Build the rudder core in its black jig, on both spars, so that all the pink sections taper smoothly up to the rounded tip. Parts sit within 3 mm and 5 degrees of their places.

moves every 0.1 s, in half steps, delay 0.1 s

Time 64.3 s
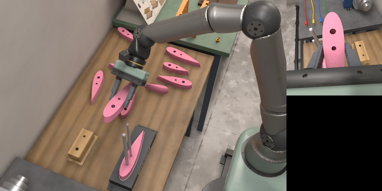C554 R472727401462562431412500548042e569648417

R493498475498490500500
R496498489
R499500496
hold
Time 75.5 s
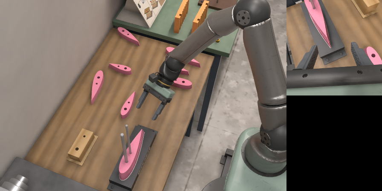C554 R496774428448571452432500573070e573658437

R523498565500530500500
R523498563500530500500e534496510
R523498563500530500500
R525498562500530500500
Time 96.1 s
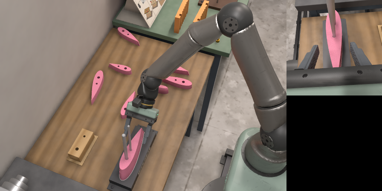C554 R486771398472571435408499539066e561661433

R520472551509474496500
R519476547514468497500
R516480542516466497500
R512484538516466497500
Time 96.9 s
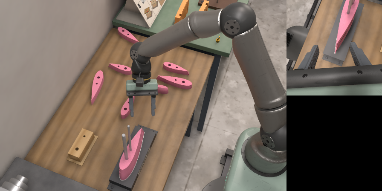C554 R494762417503583445400499493066e558659428

R504492530513466502500
R501494528513466504500
R503496526511466504500
R503496528509466502500e493508507
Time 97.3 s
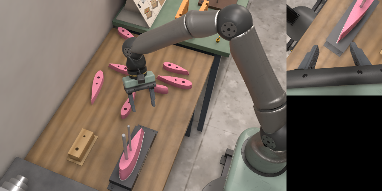C554 R495761424513588454405498470066e557659427

R501498528507464503500
R501498528505464503500
R501498528502464502500
R498500529500464500500
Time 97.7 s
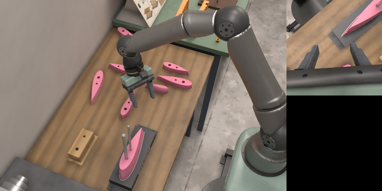C554 R496760431523591465419498442066e554662429

R498502529500464500500
R495502527500464500500
R493502528500462500500
R491502528502462500500
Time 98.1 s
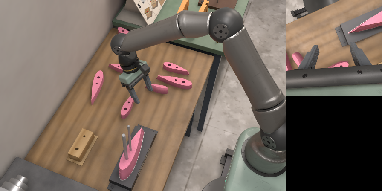C554 R495761438532591472438498421066e551666431

R491502528502464500500
R489504529500464500500
R485504529500464500500
R485502529500464500500
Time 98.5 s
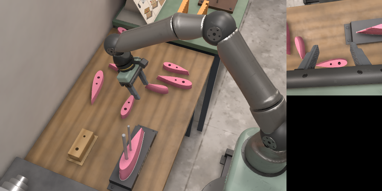C554 R493761445539591483463498407066e547670432

R483502530500464500500
R484504532502464500500
R481504530502464500500
R481502526500464500500
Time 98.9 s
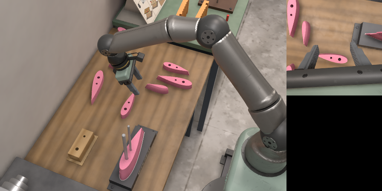C554 R489762452542591493487498401066e544673432

R479502527500464500500e489518506
R477502527500464500500
R476506525500464500500
R474506523502464500500
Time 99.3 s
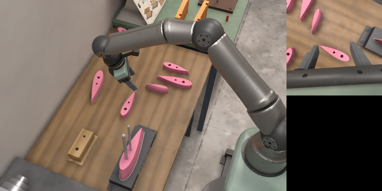C554 R484762458542590504515498401066e541677433

R472504524502464500500
R468506525500462500500
R466508525502462498500
R464510525503464495500
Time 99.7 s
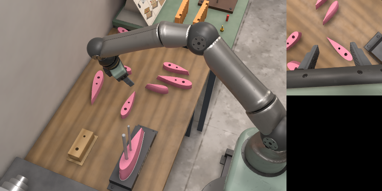C554 R477764465539590518546498411066e537681433

R464512525505466495500
R467512527507466495500
R463514528509464494500
R458518527509464492500
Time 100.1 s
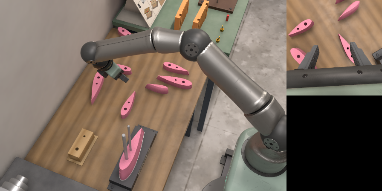C554 R468766471537587532568498427066e531687431

R456520527511466492500
R456522525513466493500
R454524523513466493500
R452528526513466493500
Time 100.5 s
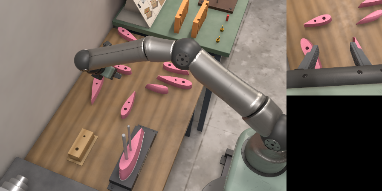C554 R458771477531582548585499448066e525695428

R452534526513468495500e478540494
R454536525514470497500
R456538523514474497500
R461540518510480498500
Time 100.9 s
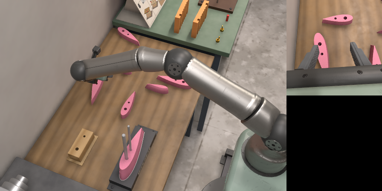C554 R447778483521575562595499469066e520705426

R468542512508484500500
R476542511508488500500
R481534506
R486524503502496500500
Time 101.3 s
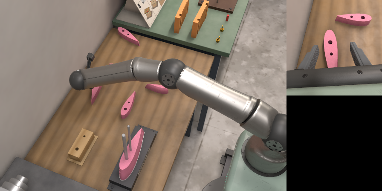C554 R441787485515571569598499479066e516714424

R494510501
hold
R500500500
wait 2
R500506502
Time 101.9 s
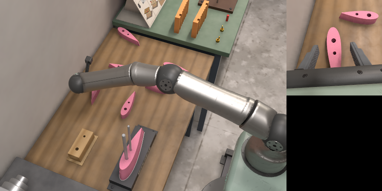C554 R439789486514571569598499480066e516716423

R500512502
R498520502
R498524502
R498528502
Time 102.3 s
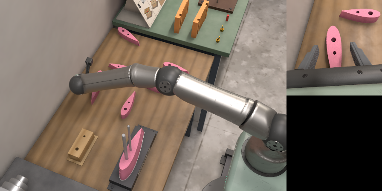C554 R439793486514571569598499480066e515719423

R498530502500498500503
R498532502
R498528502502500500495
R500526502
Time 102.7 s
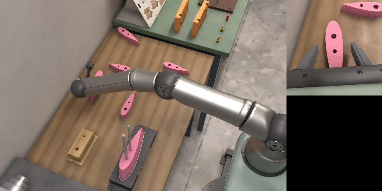C554 R439800487514571569598499481069e514725422

R500522500500500502493
R500516500
R500512502
hold
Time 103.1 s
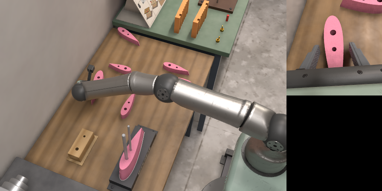C554 R439804487514571570598500481062e514727422

hold
hold
hold
R500500500500500500460
R500500500500500500460
